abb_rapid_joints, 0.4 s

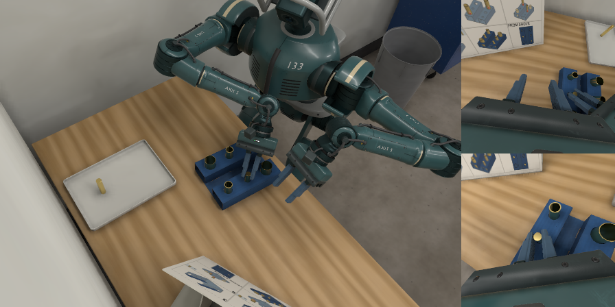R joints 105 0 -101 115 56 -80 -78, 391 114 73, 64 23 -74, 35 -94 1, 15. L joints 105 79 -82 135 81 -70 -141, 427 248 173, 64 -23 -74, -34 -94 0, 46. Torso joints 254. Base. Camera 959 443 1099, -47 -33 -82, -62 78 4
T_ROB_R: MoveAbsJ [104.6,-0.1,-100.6,115.0,56.1,-80.5,-78.4], vmax, fine, tool0;
T_ROB_R: g_MoveTo 15.1;
T_ROB_L: MoveAbsJ [104.6,79.4,-82.4,134.8,81.5,-69.8,-140.5], vmax, fine, tool0;
T_ROB_L: g_MoveTo 45.9;
Set_torso [254.4];
Set_base [0.0,0.0,0.0];

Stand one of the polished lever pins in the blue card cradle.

T_ROB_R: MoveAbsJ [103.6,-0.6,-101.8,114.8,54.7,-80.2,-77.6], vmax, fine, tool0;
T_ROB_R: g_MoveTo 9.2;
Set_base [0.0,-0.3,0.0];
